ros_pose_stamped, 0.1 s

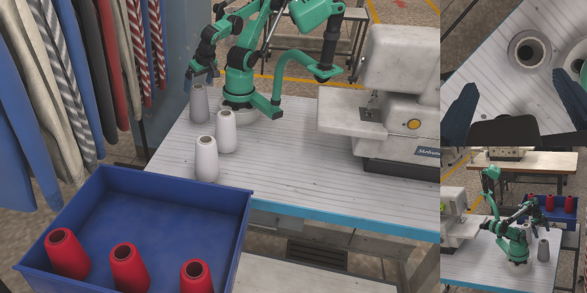R 151 0 156, 7 -36 -93, -98 -19 0, 76. Camera 537 800 610, -39 -68 -62, -86 51 -1
pose: {position: {x: 0.1509, y: 0.0003, z: 0.1558}, orientation: {x: 0.759, y: -0.624, z: 0.141, w: 0.118}}
gripper: {position: 0.0760}

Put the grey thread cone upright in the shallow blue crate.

pose: {position: {x: 0.1434, y: -0.0051, z: 0.1557}, orientation: {x: 0.706, y: -0.681, z: 0.141, w: 0.132}}
